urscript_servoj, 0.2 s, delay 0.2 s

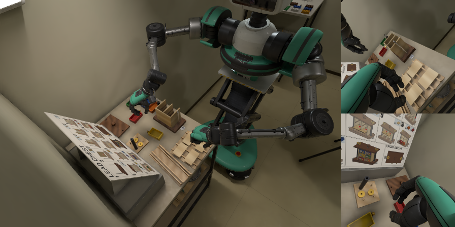R joints 97 46 -91 97 -126 93 -85, 576 -240 986, -1 1 -100, 70 -72 -1, 22, tips 15 28 124, 23 65 125, 6 65 125, -10 41 66, -21 40 59. L joints 70 34 -56 84 96 -83 -61, 520 79 964, 9 -1 -100, 21 98 0, 13, tips 15 -33 124, 24 -61 125, 7 -61 125, -10 -40 66, -21 -39 60. Torso joints 263. Base. Camera 862 297 1672, -41 -48 -78, -67 74 -9
servoj([1.6908, 0.8079, -1.5877, 1.6906, -2.1909, 1.6301, -1.4749]) # right
rq_move(197) # right
set_thumb([0.015, 0.028, 0.124]) # right
set_index([0.023, 0.065, 0.125]) # right
set_middle([0.006, 0.065, 0.125]) # right
set_ring([-0.010, 0.041, 0.066]) # right
set_little([-0.021, 0.040, 0.059]) # right
servoj([1.2264, 0.6014, -0.9786, 1.4659, 1.6801, -1.4459, -1.0732]) # left
rq_move(220) # left
set_thumb([0.015, -0.033, 0.124]) # left
set_index([0.024, -0.061, 0.125]) # left
set_middle([0.007, -0.061, 0.125]) # left
set_ring([-0.010, -0.040, 0.066]) # left
set_little([-0.021, -0.039, 0.060]) # left
set_torso([0.263])
set_base([0.000, 0.000, 0.0000])

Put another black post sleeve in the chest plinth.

servoj([1.6646, 0.5528, -1.5940, 1.3088, -2.2024, 1.6499, -1.4033]) # right
rq_move(195) # right
